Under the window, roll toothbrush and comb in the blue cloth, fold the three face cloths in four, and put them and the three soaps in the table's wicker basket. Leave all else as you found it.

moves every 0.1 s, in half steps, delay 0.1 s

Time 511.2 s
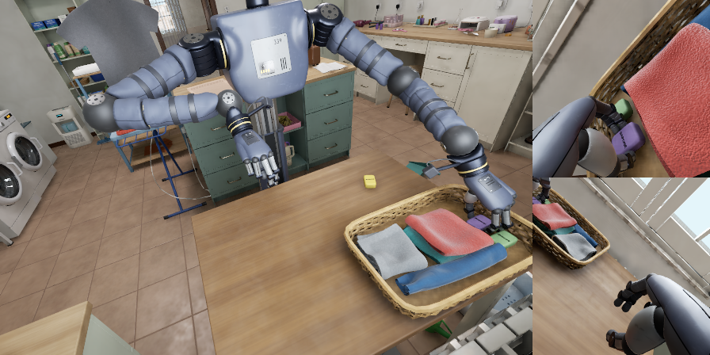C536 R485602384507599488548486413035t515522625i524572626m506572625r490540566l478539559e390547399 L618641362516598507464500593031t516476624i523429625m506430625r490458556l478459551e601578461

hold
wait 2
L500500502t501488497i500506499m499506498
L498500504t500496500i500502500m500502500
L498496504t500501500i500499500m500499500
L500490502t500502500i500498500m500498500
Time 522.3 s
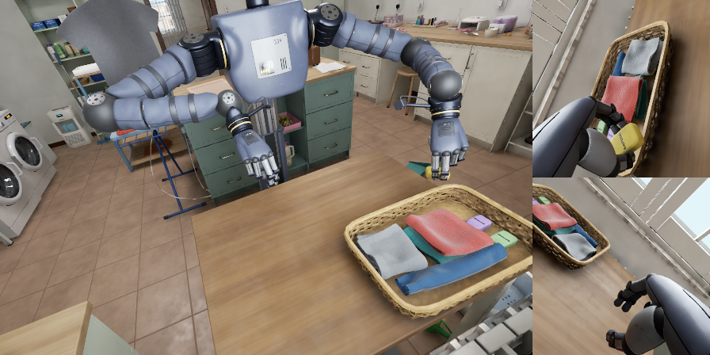C536 R485602384507599488548486413035t515522625i524572626m506572625r490540566l478539559e390547399 L603617388518598500529495596031t515475624i523429625m506430625r490457556l478458551e620565488

L528514464500464500500
L524518467500462498500
L520524473500462498500
L516526477498462498500
L513528483498462500500
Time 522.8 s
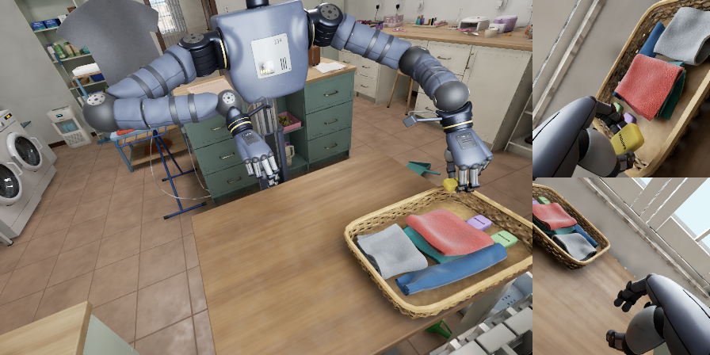C536 R485602384507599488548486413035t515522625i524572626m506572625r490540566l478539559e390547399 L610623380517598506495494600031t515475624i523429625m506430625r490457556l478458551e615571479

L511528487500464500500
L509528489500468500500
L505524490500472498500
L504518494500480498500
hold
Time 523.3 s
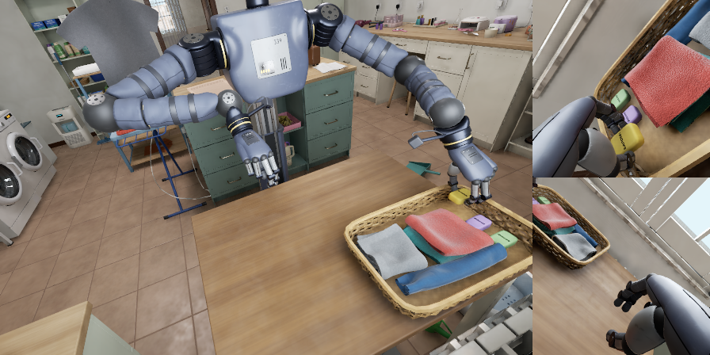C536 R485602384507599488548486413035t515522625i524572626m506572625r490540566l478539559e390547399 L612630376514598511465495594031t515475624i523429625m506430625r490457556l478458551e610575474

hold
hold
hold
L500516498e500498498
L500532498
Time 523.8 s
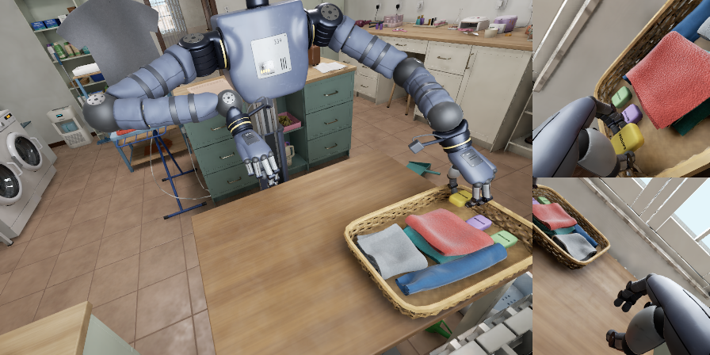C536 R485602384507599488548486413035t515522625i524572626m506572625r490540566l478539559e390547399 L612632376515598511464495593031t515475624i523429625m506430625r490457556l478458551e610575473

L500536500
L498532500
L500526502
L500520502
L500514500
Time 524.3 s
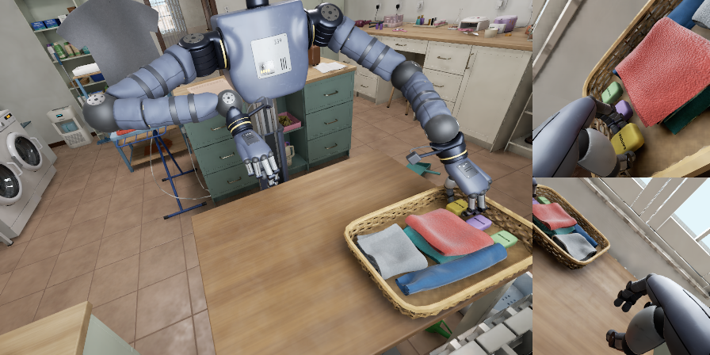C536 R485602384507599488548486413035t515522625i524572626m506572625r490540566l478539559e390547399 L612640376515598511464495593031t515475624i523429625m506430625r490457556l478458551e608578473

L500508498
L500504500
hold
hold
Lt502483496i500507499m500509497
Lt501487497i500506499m500507498
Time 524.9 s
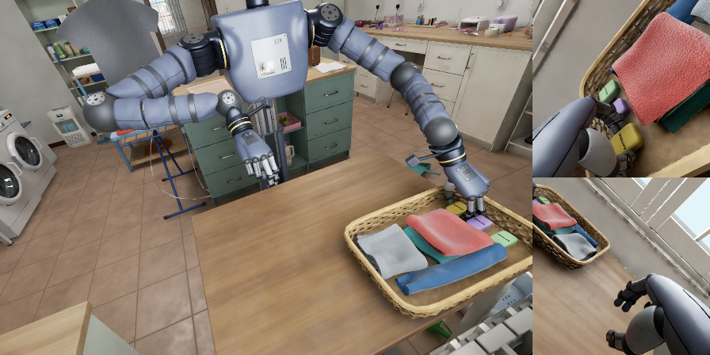C536 R485602384507599488548486413035t515522625i524572626m506572625r490540566l478539559e390547399 L612641376515598511464495593031t515476624i523429625m506430625r490457556l478458551e608578473

L498500500t500496499i500502499m500502499
Lt500501500i499499500m500499500
L498496502t500502500i499498500m500498500
L500490502t500503500i500497500m500497500
L500478500t500503500i500497500m500497500
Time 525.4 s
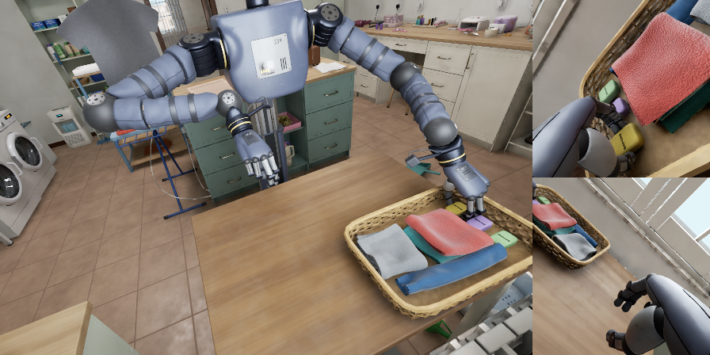C536 R485602384507599488548486413035t515522625i524572626m506572625r490540566l478539559e390547399 L612640377515598511464495593036t515478624i523427625m506428625r490457556l478458551e608578473

L500468500t500503500m500497500r500501502l500501501
L500456502i500499500r500501504l501502503
L500448504t500503500i500499500m500498500l501502506
L498446506498502500500r500501506l500501504
L495450510496504502500t500503500i501497500m500498500
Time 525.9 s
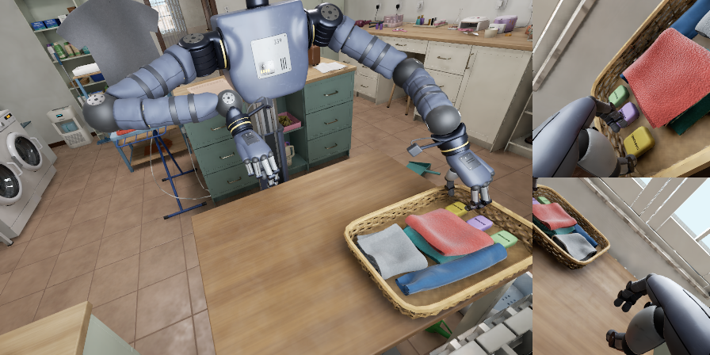C536 R485602384507599488548486413035t515522625i524572626m506572625r490540566l478539559e390547399 L612630377515598511464495593043t515482624i523425625m506424625r490459560l479460555e611575474

L493446518496504504500r500501505l500500502
L486442525496506504500t500503500i500496500m500497500r500500502
L477440541494506502500r500500502e527474540
L470442556494506504500t501504500i500497500m500496500l501500501
L463450570496506504500
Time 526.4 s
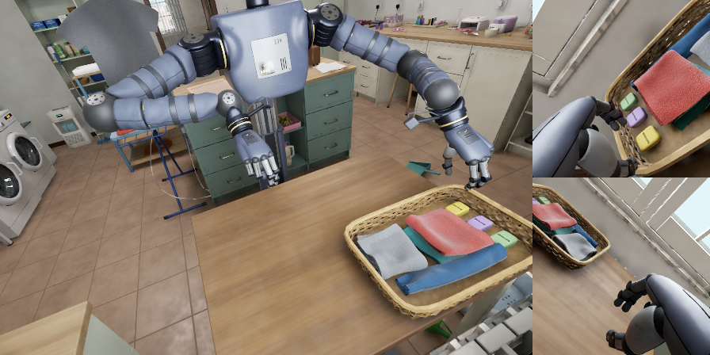C536 R485602384507599488548486413035t515522625i524572626m506572625r490540566l478539559e390547399 L608615384513599505468500595050t514485624i523420625m506420626r490460565l478460558e618569484

L459456576496508504500t500504500i500497500m500497500l500500501
L459464578494508504500
L461472576494506504500t500503500i500497500m500498500
L463478570496506504500m500498500l501501501
L466484562496506504500
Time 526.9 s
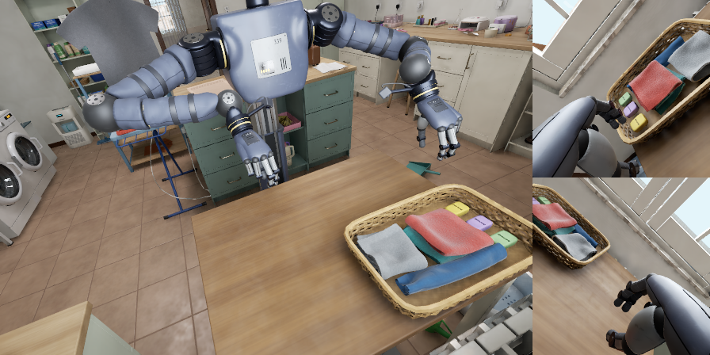C536 R485602384507599488548486413035t515522625i524572626m506572625r490540566l478539559e390547399 L597604404511599498475505597059t515490624i524416625m506417625r490460566l478460559e623562502

L471488552496506504500
L477490541
L486494523500502502500
hold
L500502500
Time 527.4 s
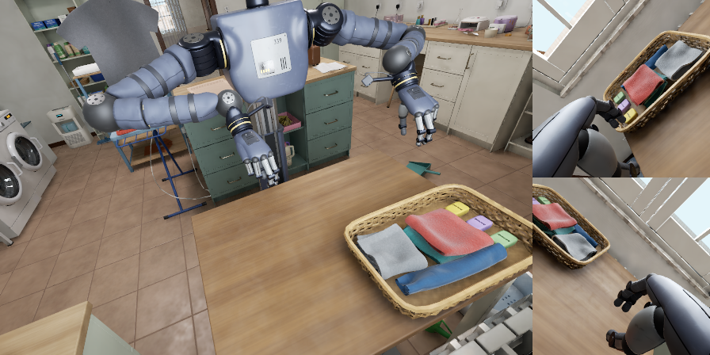C536 R485602384507599488548486413035t515522625i524572626m506572625r490540566l478539559e390547399 L591601414509599495478507597060t515491624i524416625m506416625r490460566l479461560e624557510

hold
hold
hold
hold
hold
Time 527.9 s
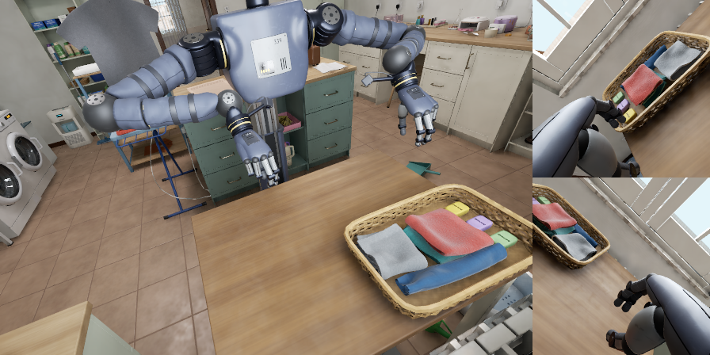C536 R485602384507599488548486413035t515522625i524572626m506572625r490540566l478539559e390547399 L591602414508600495478507597060t515491624i524416625m506416625r490460566l479461560e624558510

hold
hold
hold
hold
hold
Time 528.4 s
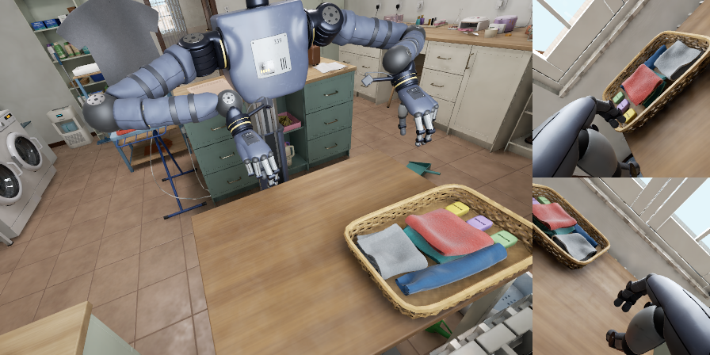C536 R485602384507599488548486413035t515522625i524572626m506572625r490540566l478539559e390547399 L591602414508600495478507597060t515491624i524416625m506416625r490460566l479461560e624558510

done
